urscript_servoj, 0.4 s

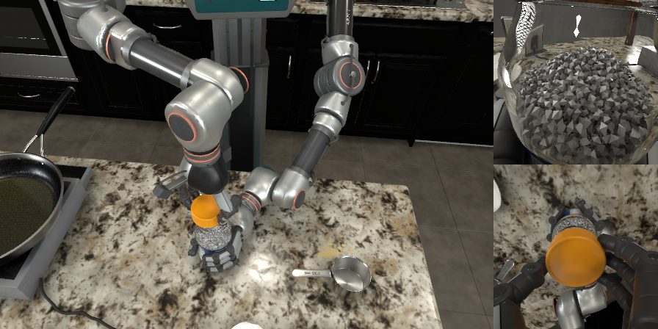R joints 88 11 -94 65 90 -85 -167, 714 -96 187, 0 0 -100, -76 -65 0, 58, tips 0 -38 144, 23 33 146, 0 38 147, -23 26 146. L joints 48 1 -69 38 -142 -17 -79, 747 -119 50, 76 -64 -9, -64 -77 0, 24, tips 0 28 143, 23 -13 143, 0 -14 144, -23 -18 144. Torso joints 860. Base. Camera 1130 -48 757, -68 4 -73, 6 100 0
servoj([1.5390, 0.1993, -1.6490, 1.1354, 1.5759, -1.4820, -2.9126]) # right
rq_move(138) # right
set_thumb([0.000, -0.038, 0.144]) # right
set_index([0.023, 0.033, 0.146]) # right
set_middle([0.000, 0.038, 0.147]) # right
set_ring([-0.023, 0.026, 0.146]) # right
servoj([0.8455, 0.0188, -1.2065, 0.6574, -2.4847, -0.2905, -1.3832]) # left
rq_move(207) # left
set_thumb([0.000, 0.028, 0.143]) # left
set_index([0.023, -0.013, 0.143]) # left
set_middle([0.000, -0.014, 0.144]) # left
set_ring([-0.023, -0.018, 0.144]) # left
set_torso([0.860])
set_base([0.000, 0.000, 0.0000])

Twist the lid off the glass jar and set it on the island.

servoj([1.5723, 0.4051, -1.6578, 1.4047, 1.5891, -1.4910, -2.5524]) # right
rq_move(168) # right
set_thumb([0.000, -0.006, 0.135]) # right
set_index([0.023, 0.012, 0.141]) # right
set_middle([0.000, 0.014, 0.142]) # right
set_ring([-0.023, 0.016, 0.144]) # right
servoj([0.8438, 0.0188, -1.2059, 0.6552, -2.4866, -0.2976, -1.3834]) # left
rq_move(237) # left
set_thumb([0.000, 0.000, 0.132]) # left
set_index([0.023, -0.006, 0.141]) # left
set_middle([0.000, 0.001, 0.140]) # left
set_ring([-0.023, -0.006, 0.141]) # left
set_base([0.000, 0.000, 0.0003])
